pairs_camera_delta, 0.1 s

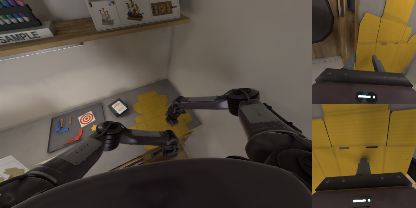R 111 150 840, -4 50 87, 42 80 -43, 0. L 31 275 749, -21 14 97, -36 -93 6, 50. Base. Head -9 54. Camera 1587, 0 -58 -82

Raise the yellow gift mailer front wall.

R: position x=+0 y=+4 z=+1 rotation rx=-0.4 ry=+0.1 rz=-0.1 | L: position x=+0 y=-6 z=-6 rotation rx=+0.1 ry=+0.0 rz=-0.1 grip=-1 | base forward=+0 left=+0 turn_left=+0.0
